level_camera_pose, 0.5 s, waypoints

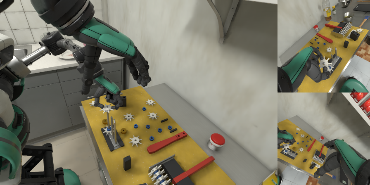R -44 178 275, 0 100 0, 87 0 49, 96, tips 15 -12 123, 21 106 124, 4 106 125, -13 107 122, -28 104 102. L -101 419 448, -14 95 -30, -99 -15 -3, 15, tips 17 -26 107, 18 -66 108, 6 -45 65, -10 -42 58, -22 -41 53. Base. Camera 613, 3 59 81, 100 -6 0
R489545319500600500587500549096t500500500i500500500m500500500r500500500l500500500 L475605362486595470401485497015t500500500i500500500m500500500r500500500l500500500 B500500500

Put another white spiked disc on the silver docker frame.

L475618362488595470401485494000t500499499i501505498l501501500
